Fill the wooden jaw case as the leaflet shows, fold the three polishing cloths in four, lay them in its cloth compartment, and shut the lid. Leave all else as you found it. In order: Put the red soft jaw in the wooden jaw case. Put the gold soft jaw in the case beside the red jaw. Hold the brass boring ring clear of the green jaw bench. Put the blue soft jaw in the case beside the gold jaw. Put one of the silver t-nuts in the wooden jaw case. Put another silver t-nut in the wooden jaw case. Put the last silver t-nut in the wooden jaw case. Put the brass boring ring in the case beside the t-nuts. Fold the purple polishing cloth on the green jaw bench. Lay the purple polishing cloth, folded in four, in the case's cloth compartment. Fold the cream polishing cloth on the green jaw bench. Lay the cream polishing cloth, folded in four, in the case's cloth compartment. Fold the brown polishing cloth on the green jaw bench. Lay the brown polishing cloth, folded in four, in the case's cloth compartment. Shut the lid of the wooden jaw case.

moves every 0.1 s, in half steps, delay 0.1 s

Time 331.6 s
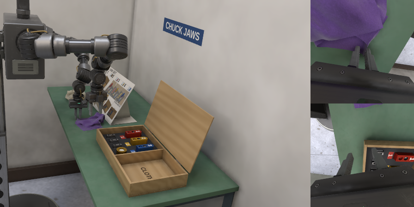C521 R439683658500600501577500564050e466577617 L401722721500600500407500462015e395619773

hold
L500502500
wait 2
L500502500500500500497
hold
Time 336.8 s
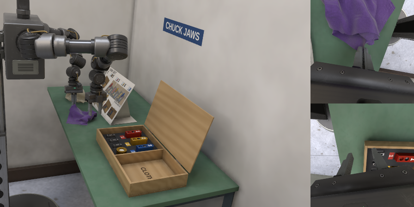C521 R438684659500600501578500563050e466578618 L391707740509598480409500458002e366608805

R457532533498522499500 L499502502489500495500e468502517
R450536538500524500500 L500502500486500495500
R447538538500526500500 L500500500485500494500
R447540538500526500500 L500498500486500492500
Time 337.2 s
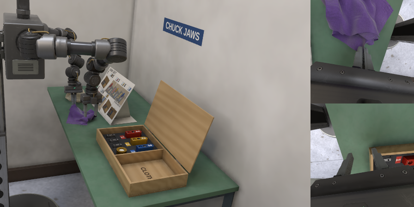C521 R430690665500600500586500551050e465583628 L390708740512596473409499458002e361609808

R447540538500528500500 L498500499486500492500
R446540540500528500500 L499500502487500493500
R445538539500528500500e472540566 L500500500485500494500
R446538540501526498500 L500500500486500492500
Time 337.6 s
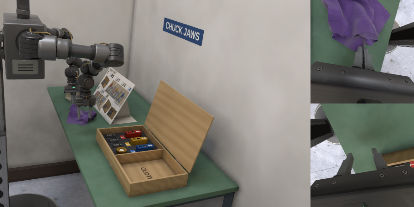C521 R420697673500600500594500535050e461593640 L391708740516592465409500458002e353610811

R450538538501524498500 L498500499486500492500
R449536540500524500500 L500498500486500492500
R455532539500520500500 L500498500487500493500
R459528540500518500500 L500500500489500495500
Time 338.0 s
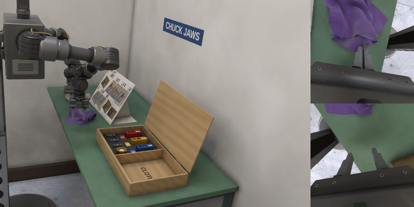C521 R411704680500600500598500519050e455601651 L390708740520588456409500458002e347611813

R463526540500516500500 L500500500492500497500
R466524540500514500500 L500500500494500498500
R466524540500514500500
R466524540500512500500e467538528
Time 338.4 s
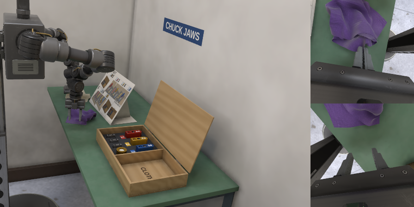C521 R403710688500600499600500508050e447608661 L391708740522585452409500458002e343612814

R466522540500512500500e468546521
R467522538503512500500
R471522536501512498500
R475524534501510498500
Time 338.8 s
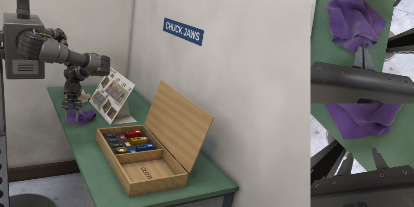C521 R397714696500600500600500500050e441615665 L391707740523585452409500458002e343612814

R479524532500508500500
R486524527e477530508
R490520520e483534500
R495516514e486532495
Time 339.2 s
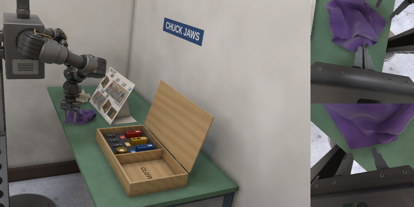C521 R394718701500600499600500497050e437619668 L390707740523585452409500458002e343612814

R497512510
R498508506
R499506504
R499502502
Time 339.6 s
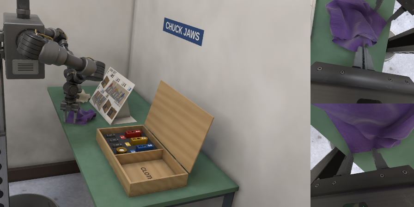C521 R394720702500600500600500497050e435623667 L391707740522585452409500458002e343612814

hold
hold
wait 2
R494500505
R489500509500498500500
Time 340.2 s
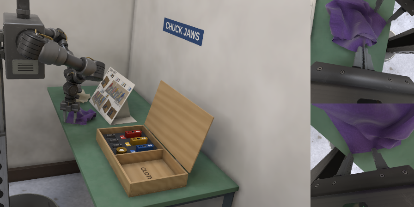C521 R394720703500600500600500497050e434623667 L391707740522585452409500458002e343612814

R486500512
R492502511
R495506506
R498510503
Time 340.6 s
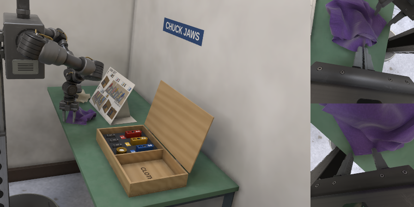C521 R392721705500600500600500498050e432624669 L391707740523585452409500458002e343612814

R500510500
R500510500
R500506500
hold
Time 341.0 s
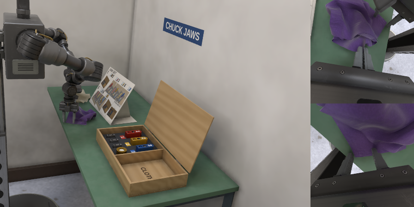C521 R392722705501600500600499498050e431625669 L391707740523585452409500458002e343612814

hold
R500504500500500500497
L500500500
hold
R498504499500500503497
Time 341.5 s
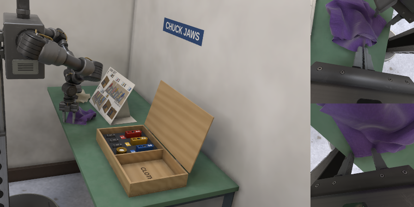C521 R392722705501600500600499498047e431625670 L391708740523585452409500458002e343612814

hold
R500504500500500503497
hold
R498504499499500502497
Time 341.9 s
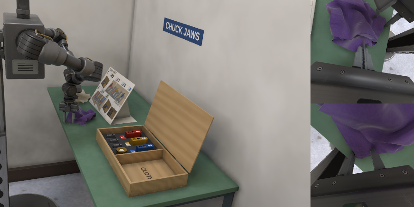C521 R392722705501600500600499498041e432625669 L390708740523585452409500458002e343612814

hold
R498504499499500502497
hold
R498504499502500501497
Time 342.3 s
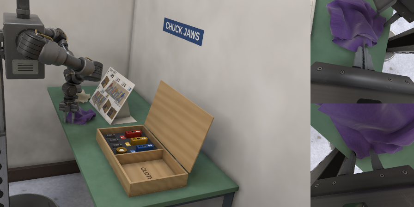C521 R392722705501600500600499498036e431625670 L390708740523585452409500458002e343612814

hold
R498504499500500503497
hold
R500504500499500502497
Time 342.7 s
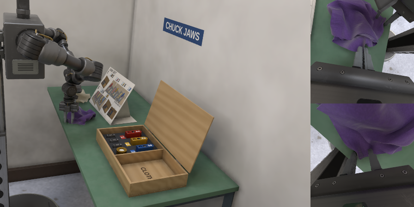C521 R392722705501600500600499498031e432625669 L390707740523585452409500458002e343612814

hold
R500504500500500500497
hold
R497504500502500501497
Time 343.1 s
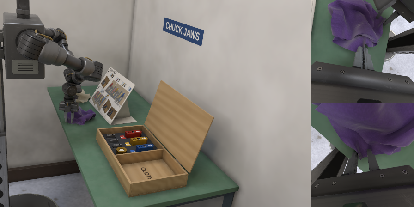C521 R392722705501600500600499498025e432625669 L390707740523585452409500458002e343612814

hold
hold
R500504500499500502500
hold
